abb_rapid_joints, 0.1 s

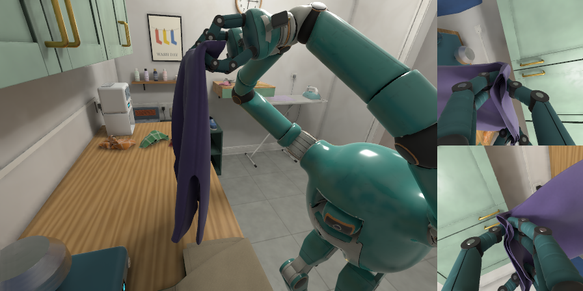R joints 153 76 -58 101 60 -98 -108, 538 -240 1414, 97 -15 -20, -14 32 -94, 0, tips 0 -11 145, 12 3 146, -12 4 146. L joints 163 25 -64 58 -127 85 40, 568 -123 1437, 97 -15 -20, 14 -32 94, 0, tips 0 -6 141, 12 -22 146, -12 -21 145. Torso joints 371. Base. Camera 728 252 1433, -42 -79 -44, -89 45 3
T_ROB_R: MoveAbsJ [153.1,75.7,-58.5,101.2,59.8,-97.9,-107.8], vmax, fine, tool0;
T_ROB_R: g_MoveTo 0.0;
T_ROB_R: Set_thumb [0.0,-11.1,145.5];
T_ROB_R: Set_index [11.5,3.3,146.5];
T_ROB_R: Set_middle [-11.5,3.5,146.0];
T_ROB_L: MoveAbsJ [162.8,25.3,-63.7,58.3,-127.0,84.6,40.3], vmax, fine, tool0;
T_ROB_L: g_MoveTo 0.0;
T_ROB_L: Set_thumb [0.0,-5.9,141.3];
T_ROB_L: Set_index [11.5,-21.8,145.8];
T_ROB_L: Set_middle [-11.5,-21.2,145.3];
Set_torso [371.3];
Set_base [0.0,0.0,0.0];

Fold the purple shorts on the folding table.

T_ROB_R: MoveAbsJ [153.3,81.3,-59.1,103.5,62.4,-95.8,-109.4], vmax, fine, tool0;
T_ROB_R: Set_thumb [0.0,17.2,128.8];
T_ROB_R: Set_index [11.5,-18.5,133.7];
T_ROB_R: Set_middle [-11.5,-16.6,134.2];
T_ROB_L: MoveAbsJ [164.3,20.2,-64.3,53.2,-127.8,83.9,40.9], vmax, fine, tool0;
T_ROB_L: Set_thumb [0.0,-23.9,128.3];
T_ROB_L: Set_index [11.5,-1.8,138.7];
T_ROB_L: Set_middle [-11.5,-3.6,139.1];
Set_torso [370.5];
Set_base [0.1,-0.1,0.0];
